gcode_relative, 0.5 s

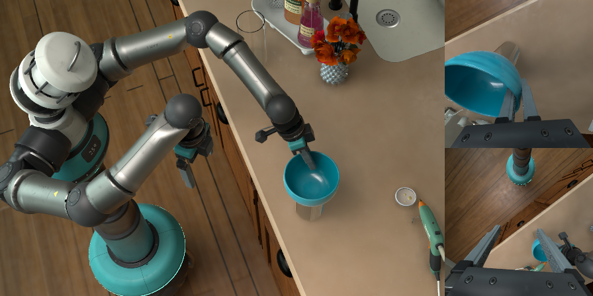R 401 13 1312, 0 0 -100, 0 100 0, 80. L 584 232 1075, 36 1 -93, -50 85 -19, 11. Camera 824 -472 2525, -29 39 -87, 90 43 -10

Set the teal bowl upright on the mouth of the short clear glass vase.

T1 G91 G1 X0.0 Y0.1 Z0.0
T2 G91 G1 X0.6 Y-0.8 Z-4.0 A0.2 B0.5 C0.0 S39.5
